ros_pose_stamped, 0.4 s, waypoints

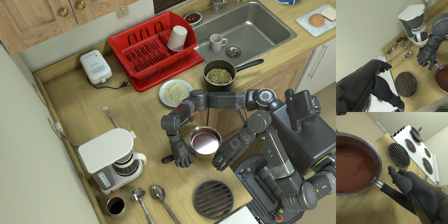R 536 -233 57, 9 -14 -99, -2 99 -14, 0, tips 64 95 80, 23 81 105, 5 84 111, -13 79 106, -32 69 91. L 435 -41 305, 0 0 -100, -100 0 0, 96, tips 15 12 123, 21 -106 124, 4 -106 125, -13 -107 122, -28 -104 102. Camera 840 324 1485, -22 -48 -85, -86 50 -6
right_pose: {position: {x: 0.5359, y: -0.2327, z: 0.0565}, orientation: {x: -0.015, y: 0.996, z: -0.071, w: 0.042}}
right_gripper: {position: 0.0000}
right_thumb: {thumb_x: 0.0643, thumb_y: 0.0952, thumb_z: 0.0798}
right_index: {index_x: 0.0234, index_y: 0.0810, index_z: 0.1050}
right_middle: {middle_x: 0.0045, middle_y: 0.0842, middle_z: 0.1112}
right_ring: {ring_x: -0.0134, ring_y: 0.0789, ring_z: 0.1061}
right_little: {little_x: -0.0320, little_y: 0.0687, little_z: 0.0909}
left_pose: {position: {x: 0.4347, y: -0.0412, z: 0.3055}, orientation: {x: -0.707, y: 0.707, z: 0.002, w: 0.001}}
left_gripper: {position: 0.0960}
left_thumb: {thumb_x: 0.0150, thumb_y: 0.0120, thumb_z: 0.1231}
left_index: {index_x: 0.0211, index_y: -0.1056, index_z: 0.1242}
left_middle: {middle_x: 0.0040, middle_y: -0.1062, middle_z: 0.1253}
left_ring: {ring_x: -0.0126, ring_y: -0.1069, ring_z: 0.1215}
left_little: {little_x: -0.0281, little_y: -0.1044, little_z: 0.1022}

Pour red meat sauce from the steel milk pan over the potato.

right_pose: {position: {x: 0.5362, y: -0.2357, z: 0.0449}, orientation: {x: -0.015, y: 0.996, z: -0.071, w: 0.042}}
right_index: {index_x: 0.0235, index_y: 0.0808, index_z: 0.1049}
right_middle: {middle_x: 0.0045, middle_y: 0.0840, middle_z: 0.1112}
right_ring: {ring_x: -0.0135, ring_y: 0.0787, ring_z: 0.1060}
right_little: {little_x: -0.0320, little_y: 0.0686, little_z: 0.0909}
left_pose: {position: {x: 0.4348, y: -0.0412, z: 0.3053}, orientation: {x: -0.707, y: 0.707, z: 0.002, w: 0.000}}
